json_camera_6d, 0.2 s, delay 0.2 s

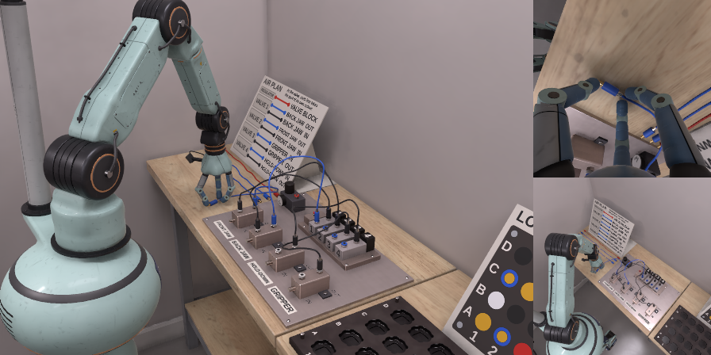R -142 59 1578, 3 89 45, 81 -28 51, 32, tips 0 -44 146, 12 7 147, -12 7 147. Camera 755, -2 -90 -44
{"arm": {"position": [-0.142, 0.059, 1.578], "rotation": [-0.583, -0.344, 0.736, 0.812, -0.284, 0.510], "gripper": 0.032, "thumb": [0.000, -0.044, 0.146], "index": [0.012, 0.007, 0.147], "middle": [-0.012, 0.007, 0.147]}}

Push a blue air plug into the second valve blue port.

{"arm": {"position": [-0.143, 0.059, 1.578], "rotation": [-0.584, -0.344, 0.735, 0.811, -0.286, 0.510], "gripper": 0.025, "thumb": [0.000, -0.040, 0.147], "index": [0.009, 0.005, 0.146], "middle": [-0.009, 0.005, 0.147]}}
